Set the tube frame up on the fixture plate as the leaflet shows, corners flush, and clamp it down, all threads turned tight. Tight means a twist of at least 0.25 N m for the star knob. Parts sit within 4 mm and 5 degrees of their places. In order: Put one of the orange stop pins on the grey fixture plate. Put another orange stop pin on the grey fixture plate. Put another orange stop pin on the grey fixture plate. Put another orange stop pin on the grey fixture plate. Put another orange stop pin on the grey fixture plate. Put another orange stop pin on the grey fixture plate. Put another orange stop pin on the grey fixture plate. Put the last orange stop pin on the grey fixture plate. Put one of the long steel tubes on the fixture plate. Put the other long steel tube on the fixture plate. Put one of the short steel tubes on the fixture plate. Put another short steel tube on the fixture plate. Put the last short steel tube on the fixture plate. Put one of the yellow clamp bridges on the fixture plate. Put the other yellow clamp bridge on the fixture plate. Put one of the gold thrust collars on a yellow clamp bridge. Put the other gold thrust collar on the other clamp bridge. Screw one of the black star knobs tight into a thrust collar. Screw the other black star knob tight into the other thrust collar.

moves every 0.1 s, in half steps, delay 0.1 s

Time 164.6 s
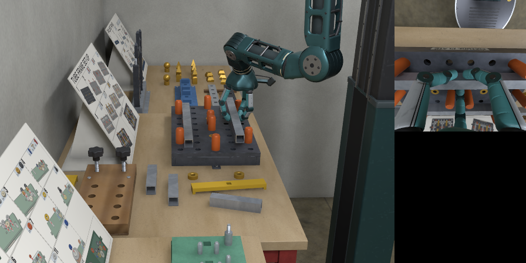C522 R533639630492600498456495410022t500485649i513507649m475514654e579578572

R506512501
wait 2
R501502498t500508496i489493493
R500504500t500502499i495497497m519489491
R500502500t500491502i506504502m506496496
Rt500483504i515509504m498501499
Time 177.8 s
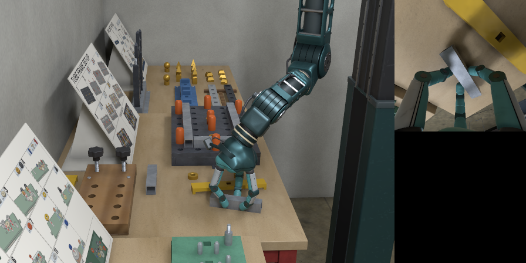C522 R524650520500600500596500527032t500477653i523513654m480512653e575579580

R502504501t500505496i489494494m507496495
R500500500i488493494m508495496
R500492500
R499468502
R499440506500504500500
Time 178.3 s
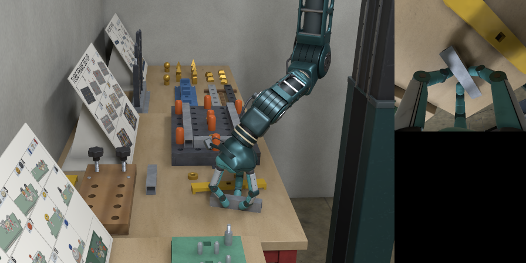C522 R524650520500600500596500527030t500478651i523513652m481511650e575579580

R494410527498514499500
R489398551498526499500
R485410581500544500500
R480434601500558500500
R477458611501566498500
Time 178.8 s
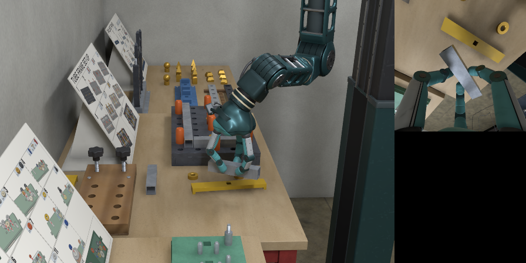C522 R522629530500600499600500509030t500478651i523513652m481511650e579578585

R476476613501570498500
R476488608501570498500
R478496605500570500500
R479498603500570500500
R481500604501572498500
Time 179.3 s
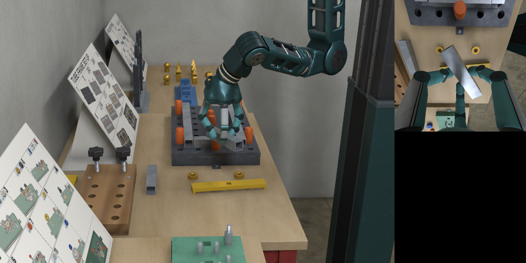C522 R516623557500600497587498450030t500478651i523513652m481511650e586577585

R482500605501570498500
R484502606501570498500
R488500608501570498500
R488500610502572497500
R489500613502570497500
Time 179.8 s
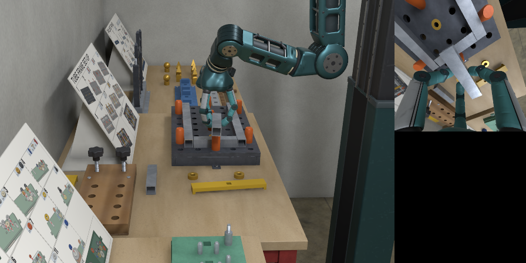C522 R512623584500600496541496409030t500478651i523513652m481511650e584578578

R489502618501570498500
R492500624501570498500
R494500630502570497500
R495500632500568496500
R495500635500564496500
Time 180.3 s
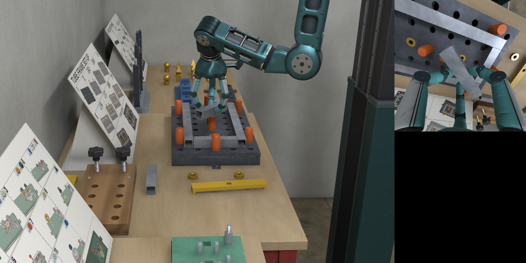C522 R510623612500600495486495401030t500478651i523513652m481511650e568579579

R496500638500562496500
R497500636502558497500
R500498631502552497500
R501498620500546496500
R502498598499536497500
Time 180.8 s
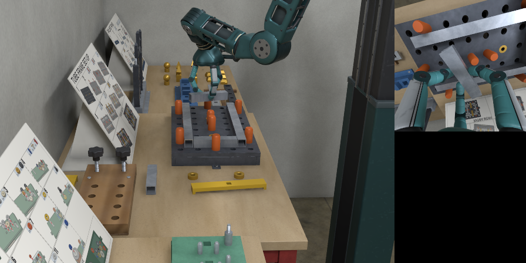C522 R510623649500600494433496426030t500478651i523513652m481511650e548573597

R501500572501526498500
R502510554503520499500
R501518544503516499500
R501514526500510500500
hold
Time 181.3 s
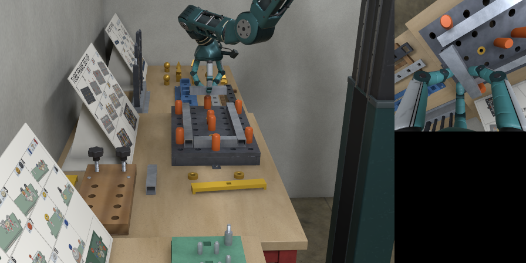C522 R510626668500600494417497445030t500478651i523513652m481511650e540563613

hold
hold
hold
hold
hold
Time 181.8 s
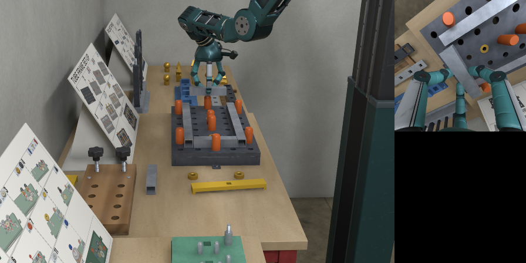C522 R510626669500600494416497446030t500478651i523513652m481511650e539562614

R498498499
hold
hold
hold
R503512490504500500500
R505526482506500501500
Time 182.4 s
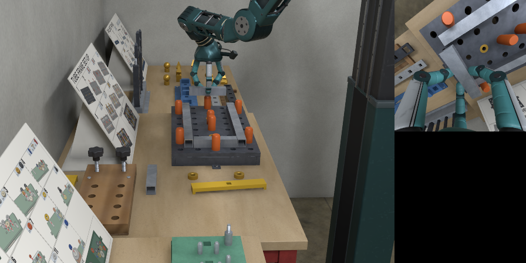C522 R510626669500600494416497446030t500478651i523513652m481511650e539562614

R506538485504500500500
R503542495
R500542500
R499538502
R498528503
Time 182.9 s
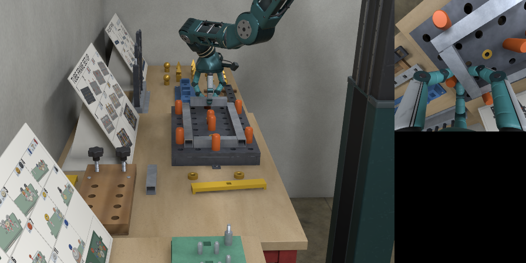C522 R511636667500600497416498446030t500478651i523513652m481511650e540564612

R501522503
hold
R500502500
hold
hold
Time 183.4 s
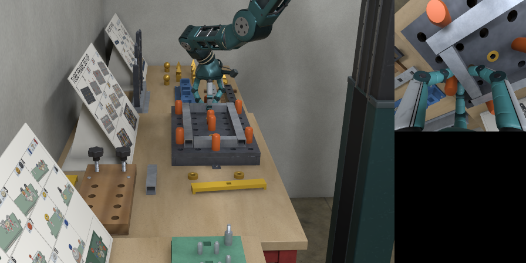C522 R511640667500600497416498446030t500478651i523513652m482511650e539563614

hold
hold
R502500501
hold
hold
R500500500
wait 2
R499500502t500503499i490494496m505497498
R501498503t500498500i496498498m499500500
R499498506t500493502i502501500m493504502
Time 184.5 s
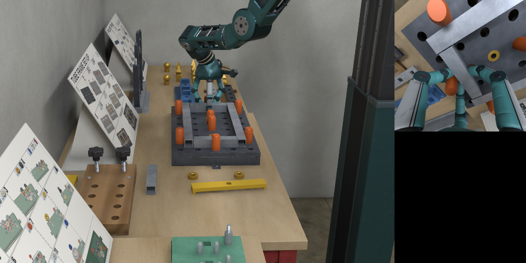C522 R511641668500600497416498446030t500478651i523513652m481511650e539562614

R501498507t500491502i504502500m492505502
R500500509t500492501i504502500m492505502
R501500507t500496500
R499498502t500499500m498501500
R499490497
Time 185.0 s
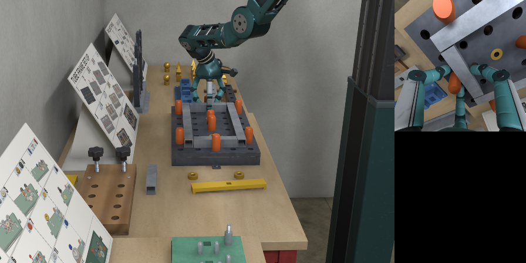C522 R511640669500600497416498446047t500468652i528516653m473516653e538561616

R499468493
R498444487500496500500
R487436458493480501500
R474440424487464502500
R465460403485454503500
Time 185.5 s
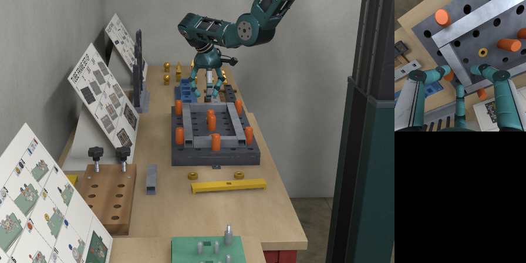C522 R509629664500600494421496439047t500468653i528516652m472516652e541565611

R465478398484450505500
R470492414485456503500
R476498432486464504500
R472502427486462508500
R469502409482452511500
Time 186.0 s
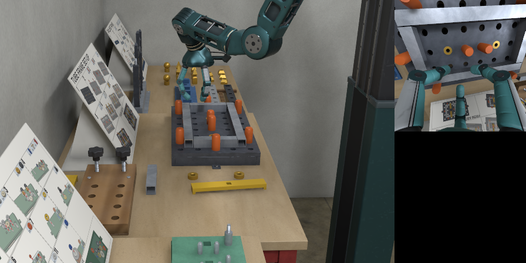C522 R501625641501598482450485415047t500469653i528516652m472516652e544571598

R462500392481442513500
R460500383481438517500
R459500381479436521500
R460502383478436522500
R461500386477438524500
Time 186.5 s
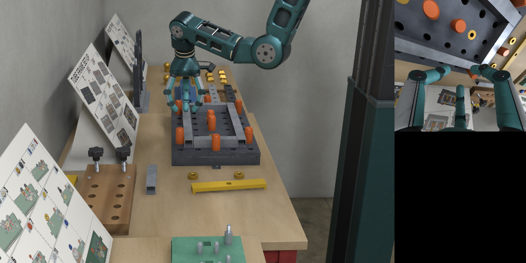C522 R491625612502594467503466406047t500469653i528516652m472516652e550575588

R461500386479440525500
R459502385480440528500
R456502382478440531500
R457506380477442533500
R457514380476446535500
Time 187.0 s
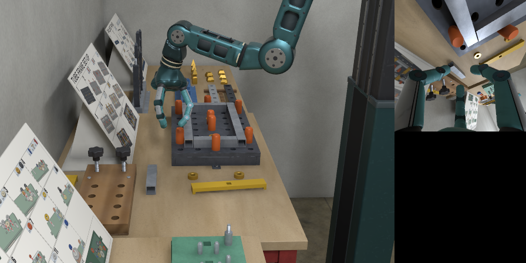C522 R481625581503587451559459431047t500469653i528516652m472516652e553576582

R459532385477450533500
R463550399481458530500
R473560430486472522500
R486558464490486513500
R495538488
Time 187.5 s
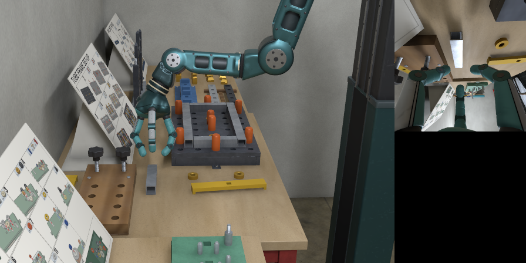C522 R472636556504579439588468464047t500469653i528516652m472516652e551576579

R498514499
hold
hold
R497520501t500502500i498499500m502499500
R495540502t500504499i496497499m504498499
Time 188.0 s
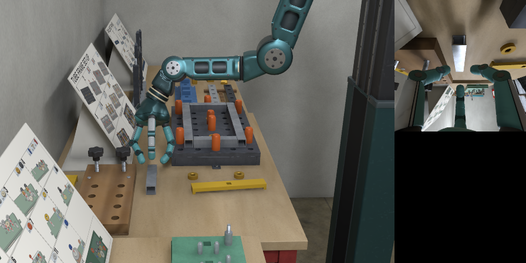C522 R472639556503579438588469465047t500469653i528516652m472516652e550576579

R496548503t500502500i498499500m502499500
R499540502t500504499i495497499m504497499
R502524501t500499500i500500501m500500501
R500508500
Rt500496501
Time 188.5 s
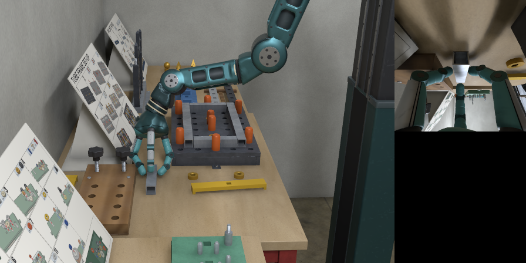C522 R471648556503578438588469465038t500474651i524514652m476514652e547575579

Rt500496501i501501500
Rt500500501i497498500m503498500
Rt500506501i492495500m508495500
Rt500510501i489494500m511494500
Rt500511500i489494499m511494499
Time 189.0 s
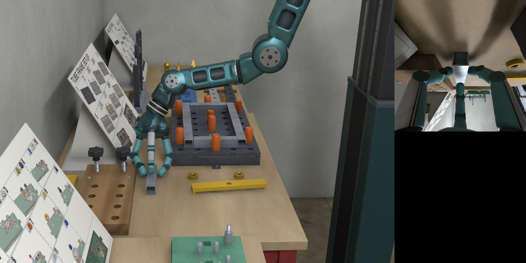C522 R471648556503579438589470465035t500475652i522513653m478513653e547575579

R500500500500500500500t500503498i494496497m505497497
Rt500511492i482490488m513492490
Rt500520487i472484479m521488483
Rt500523487i472484479m520488484
R498492499m512493492
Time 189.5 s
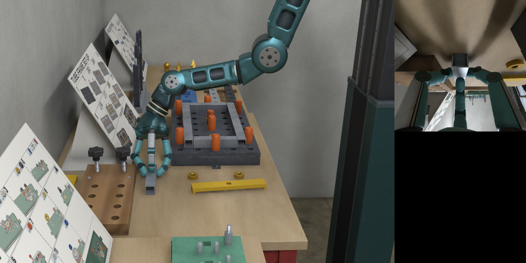C522 R472648556503579438588469465013t500479651i517510652m496502643e547575579

R498470499t500520490i475485483m502499501
R499442502t500516492i480487487m493504507
R499412506503504499500i480487487
R498394515504510497500t500519491i478485485m497501503
R495390534508522498500t500520490i476484483m511494492
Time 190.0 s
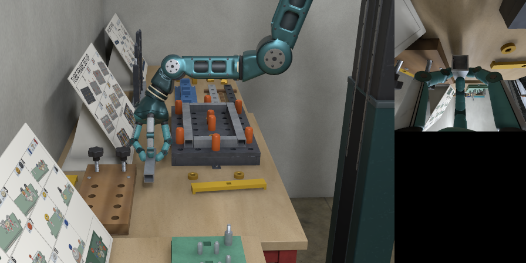C522 R471635557502580440588470463015t500479651i517510652m494503646e550576579

R492402551511534497500t500523488i474482480m514492488
R492436555511538497500i474482480m511493491
R491468552509536496500i474482480m507496495
R491490552508534498500i474481480m505497497
R490496554507536499500i474481479
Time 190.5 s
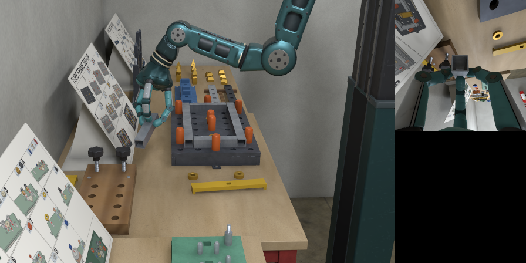C522 R469618569487585448572472436011t500479651i517510652m499501642e553576579

R490500568507546499500i474481479
R488500583508556502500i474481479
R486500591506562506500i474480480m505497498
R487500593501564510500t501523487i474480479m504497498
R485500592498562512500i474480479m504497498
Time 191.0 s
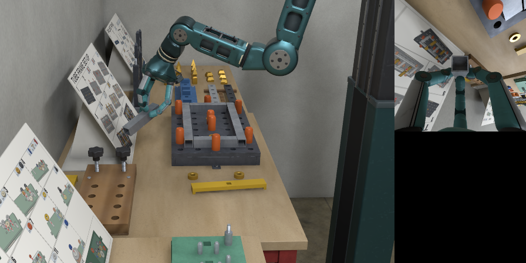C522 R465618590464586465536478409011t500479651i517510652m499501643e555577581

R487502589497558514500t501523487i474480479m504497498
R488510574498548512500t501523487i474479479m504497498
R491518552497534510500t501523487i474479479m504497498
R494514527497518505500t501523487i474479479m503497499
R499506511t501523487i474479479m503497499
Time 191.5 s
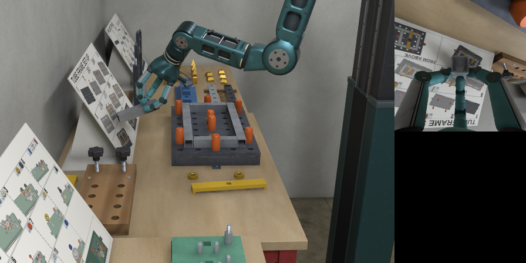C522 R461620609444581481498476403011t500479651i517510652m499501643e556577583

Rt501524487i474479479m503497499
R501498498502500501500t501524487i474478479m502497500
Rt501524487i474478479m502498500
Rt501524486i474478478m502498499
Rt501524487i474478478m501498500
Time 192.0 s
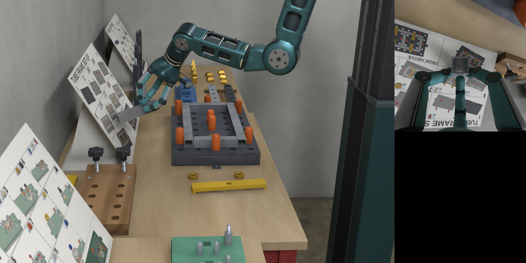C522 R461621609443580482497476403011t500479651i517510652m499501643e556577583

Rt501524487i474478478m501498500
Rt501524487i474478478m501498501 B497500500
Rt501524487i474477478m500498501 B488500500
Rt501524487i474477478m500498501 B474500500
R506496501499500502500t501524487i474477478m500498501 B460500500
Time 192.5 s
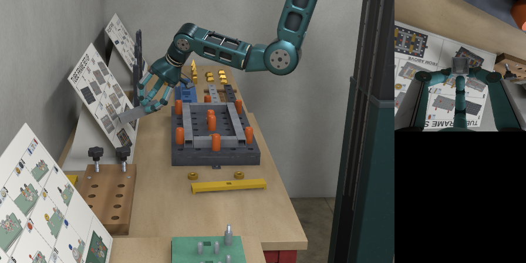C522 R463621609444581482497476403011t500479651i517510652m499501643e558577583

Rt501524487i474477478m500499501 B449500500
Rt501524486i474477477m499498500 B441500500
R507496499t501524486i474477477m499498500 B436500500
Rt501524487i475477478m499498501 B435500500
Rt501523487i475477478m499499501 B437500500
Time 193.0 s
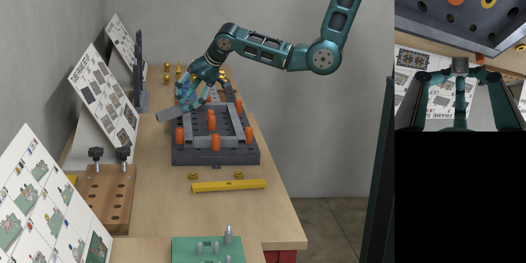C522 R493621611443580482497476403012t500479651i517510652m498501643e584577584

Rt501523487i475477478m499499501 B443500500
Rt501523487i475477478m499498501 B451500500
Rt501523487i475477478m499498501 B462500500
Rt501523487i475477478m499498501 B474500500
Rt501523487i475477478m499498501 B488500500
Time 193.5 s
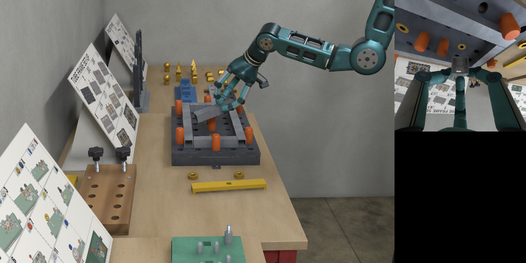C522 R519620612443580482497476403012t500479651i517510652m498501644e612577585

Rt501523487i475477478m499498500
Rt501523487i475476478m500498500
Rt501523487i475476478m500498500
Rt501523487i476476478m499498500
Rt501523487i476476478m499498500
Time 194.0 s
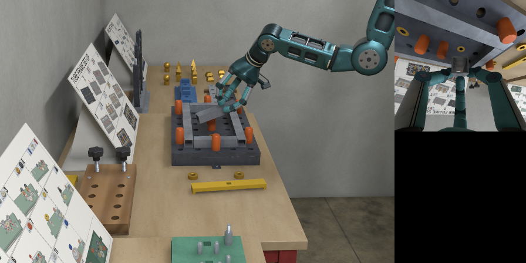C522 R519621612443580482497476403012t500479651i517510652m497502645e615577585

Rt501523487i476476478m499498500
Rt501523487i476476478m499498501
Rt501523487i476476478m499498501
Rt501523487i476476478m499498501
Rt501523487i476476478m499498500
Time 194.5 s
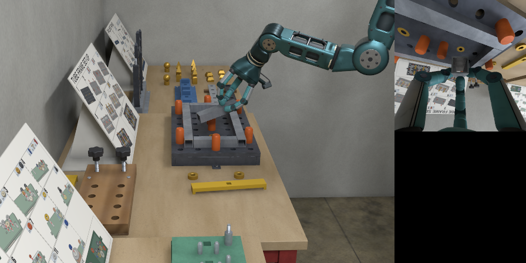C522 R520621612443580482497476403013t500479651i517510651m497502645e615577585

R501494507499504502500t501523487i476476478m499498500
R499486522497514505500t501523487i476476478m499498500
R496484539494524510500t501523487i476476478m499498500
R492490555491532516500t501523487i476476478m499498500
R491498557491532516500t501523487i476476478m499498500
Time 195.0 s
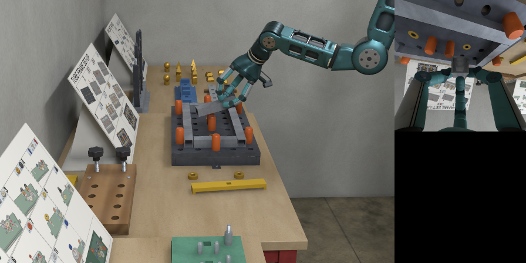C522 R519619617437577486487473405013t500479651i517510651m497502645e615577586

R493502549492528514500t501523487i476476478m499498500
R496508537493522512500t501523487i476476478m499498500
R498522529494516510500t501523487i476476478m499498500
R498526520496510507500t501523488i476475479m499498501
R500516509t501523487i476475479m499498501
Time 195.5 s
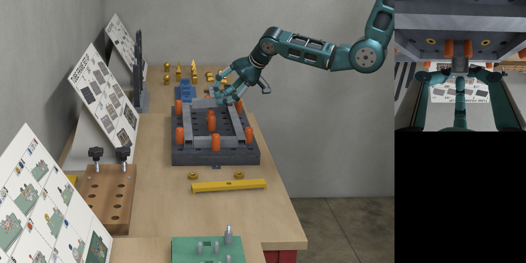C522 R517622629427569495472464411013t500479651i517510651m497502645e614576588

R499502502500502500500t501523487i476475478m499497500
Rt501523487i476475479m499497500
Rt501523487i477475479m499497500
R501506498502500501500t501523487i477475479m499497500
R501522498503500504500t501523487i477475479m499497500
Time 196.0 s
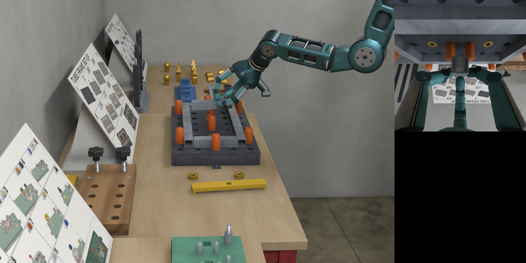C522 R517623629427568496470464412013t500479651i517510651m496502645e614576588

R502538497503500504500t501523487i477475479m499497500
R501544498t501523487i477475479m499497500
R501542498t501523487i477475479m499497500
R500532500t501523487i477475479m499497500
R500520500t501523487i477475479m499497500
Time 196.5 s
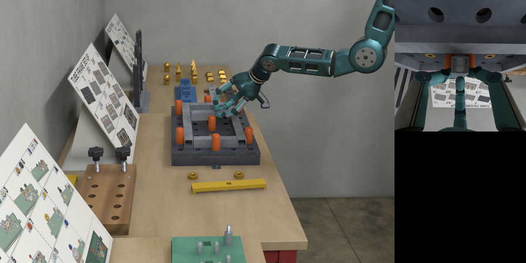C522 R517633629426567497471464411013t500479651i517510651m496502645e614576588

Rt501523487i477475479m499497500
Rt501523487i477475479m499497500
Rt501523487i477475479m499497499
Rt501523487i477475479m499497499
R502504501t501523487i477475479m499497499
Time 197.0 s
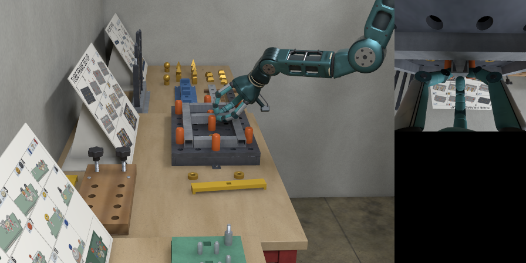C522 R517634629426567497471464411013t500479651i517510651m496502645e614576588

R503512499t501523487i477475479m499496500
R503518499t501523487i477475479m499496500
R501518498t501523487i477475479m499496500
R502516501t501523487i477475479m499496499
Rt501523487i477475479m499496499
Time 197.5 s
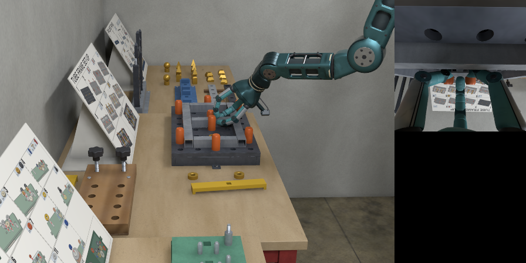C522 R517638629426567497471464411013t500479651i517510651m496502645e613576588

Rt501523488i477475480m499496500
Rt501523487i477475479m499496500
Rt501523487i477475479m499496500
R501502498t501513494i485487490m499498500
Rt500501500i499498500
Rt500499500i501500500m499501500
Rt500499500i501501500m498501500
R502502501t500499499i501501499m497502500
R502500501t500498500i502501500
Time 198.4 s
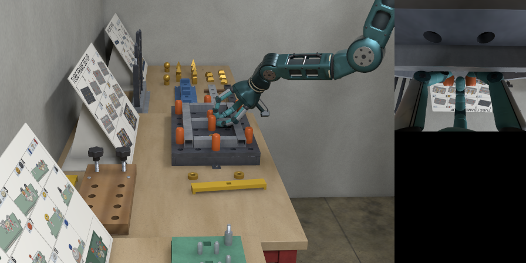C522 R517638629426567497471464411017t500477652i518511652m496503645e613576588

R503486499t500497500i503502500m497502501
R503462499t500497500i503502500
R500444488505494498500t500499500
R500446468514486492500i502501500m490506504
R501462450521480487500m488507505
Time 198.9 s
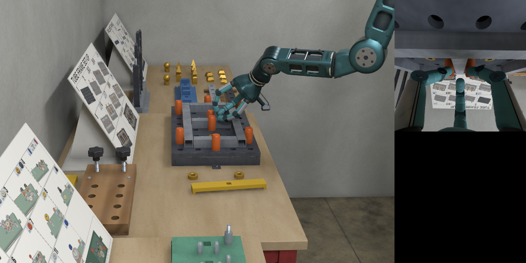C522 R518632628426568497472465411024t500473651i521512652m492505646e615577587

R499478440522478485500t500500501m488507505
R499492436523474483500i501501501m492505503
R501498432524470481500m495503502
R501498425528464479500
R502498411530458475500t500499500
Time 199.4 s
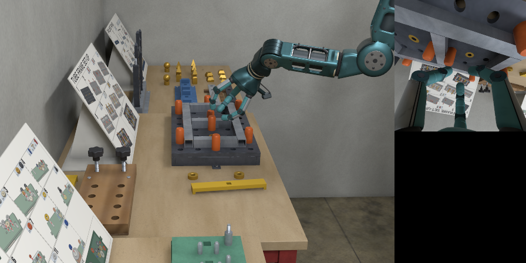C522 R518627613437578498489488401036t500473652i523514652m478513652e617577583

R502500402531452474500
R500498397530448471500
R500498397527446472500
R500500397525444473500
R502500398520444472500
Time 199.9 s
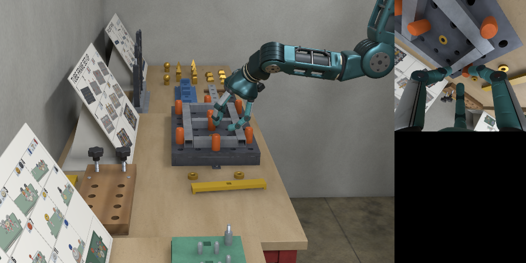C522 R519627588459591499531513406038t500472652i524514653m477513652e614577578

R502500398518444471500
R501502400516442472500
R501508400512440470500
R502522402509442471500
R501546409506446473500
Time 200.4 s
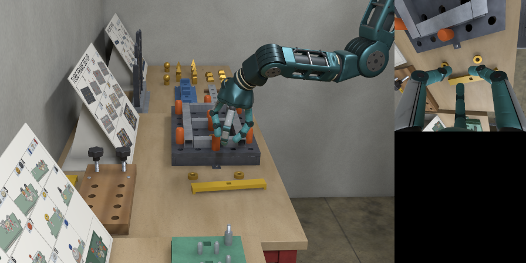C522 R521627564481598500573514433038t500472652i524514653m477513652e606574571

R502564428503458479500
R501568457500476488500
R501552482498490495500
R501526498
hold
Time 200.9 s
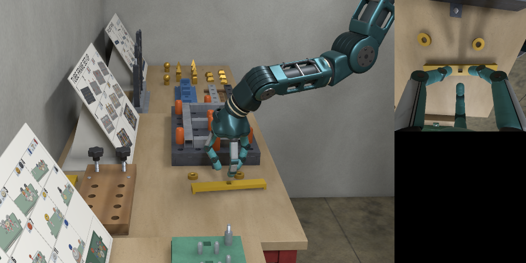C522 R522642546500600501593500464038t500472652i524514653m477513652e597570564

hold
R500500500
R500508500t500495500i504503500m495503500
R500524500t500493500i507504500m493504500
R497536501
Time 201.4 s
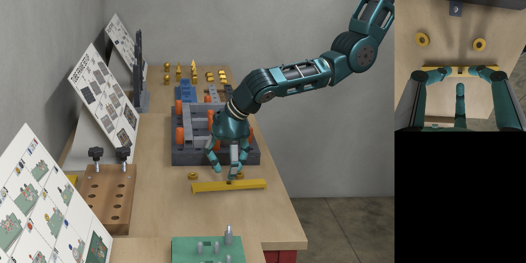C522 R522642546500600500593500464038t500472652i524514653m477513652e597570565

R499544502500498500500
R499538502
R500520500
R500504500499500502500
hold
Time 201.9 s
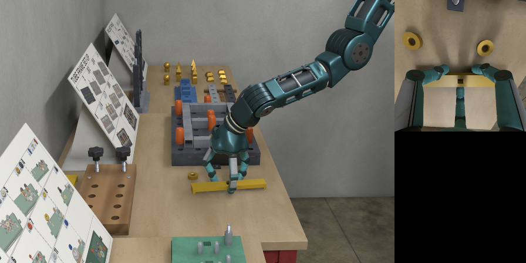C522 R521652546500600501594500465053t500465652i530518653m470517652e594568563

hold
R498500499t500505500i495497500m504498500
R498502499t500511500i490494500m509495500
Rt500512500i489494500m510494500
R500500500t500512500i489494500m510494500
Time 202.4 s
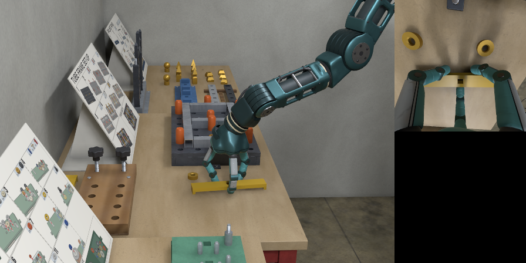C522 R521652546500600500594500465044t500470653i527515653m473515652e594568563

Rt500504498i494497497m506496497
Rt500509495i488493493m514492493
Rt500513492i482490489m520488489
Rt500508496i489494494m514492494
R500496500
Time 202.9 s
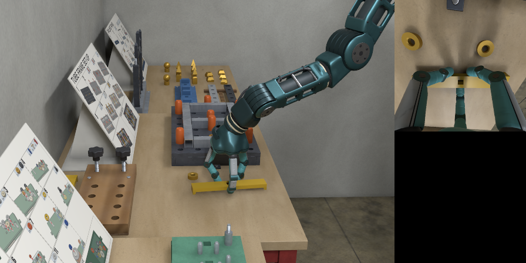C522 R521652546500600500594500465034t500477651i520511651m474515653e594568563

R500490500
R500472500
R497446501t500506497i490494495m517490492
R498420508500502500500t500508496i489493494m519489491
R499400518t500509496i487493493m521488490
